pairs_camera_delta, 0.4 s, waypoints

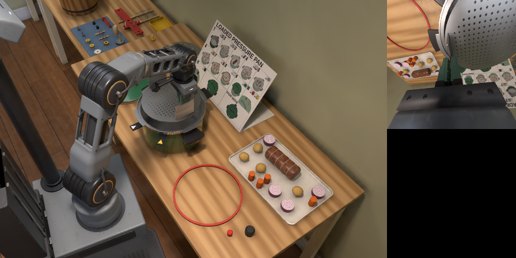R -34 -107 1347, 0 64 77, -55 -64 54, 4. Base. Camera 1254, 0 -64 -77

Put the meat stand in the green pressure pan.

position x=-1 y=+74 z=+89 rotation rx=+0.5 ry=-0.1 rz=+0.0 grip=-4 | base forward=+0 left=+0 turn_left=+0.0
